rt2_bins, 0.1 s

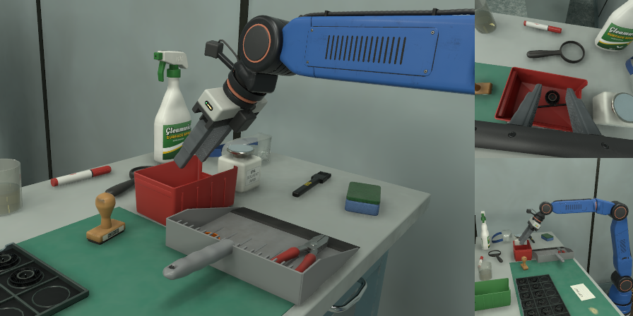R 1038 -171 961, 61 0 -79, -1 -100 -1, 47. Camera 479 446 1228, 56 -77 -30, -79 -61 6

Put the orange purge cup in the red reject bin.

0 119 132 131 128 127 141 161
